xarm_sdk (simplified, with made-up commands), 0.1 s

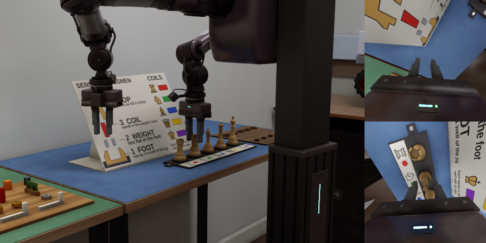R 314 -3 64, 0 0 -100, 100 -4 0, 40. L 360 327 126, 0 -1 -100, -87 -50 0, 28. Base. Camera -912 1190 429, 72 -67 -18, -68 -73 0
right.set_servo_cartesian([314.1, -2.6, 63.6, 179.8, 0.0, 87.6])
right.set_gripper_position(307)
left.set_servo_cartesian([360.0, 327.4, 126.2, 179.8, -0.3, -59.9])
left.set_gripper_position(217)
base.move(0.0, 0.0, 0.0)

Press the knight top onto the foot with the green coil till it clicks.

right.set_servo_cartesian([313.4, -3.8, 90.2, 179.9, 0.1, 87.6])
left.set_servo_cartesian([360.0, 327.5, 126.1, 179.9, -0.2, -59.9])
base.move(0.3, -0.2, 0.0)
